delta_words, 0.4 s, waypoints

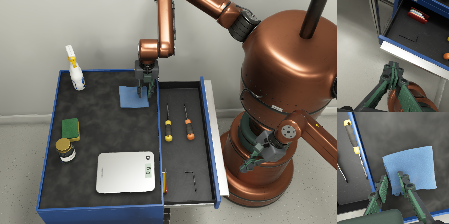R -74 1239 996, -7 100 -1, -99 -7 -13, 30. L 314 1205 616, -42 90 -10, -23 0 97, 0. Camera 1369, 2 81 59, 100 -2 0

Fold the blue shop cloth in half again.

R down 9 tipaway 0 L right 0 open 1
